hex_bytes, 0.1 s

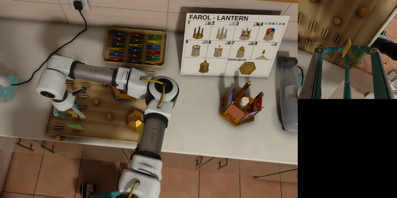R -318 1060 346, 0 100 0, -10 0 -100, 27, tips 0 -20 200, 18 10 200, -18 10 199. Base. Camera 2041, 0 93 36, 100 0 0

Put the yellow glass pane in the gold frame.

800800800800800800E6D80080C800800800800800800800800800800
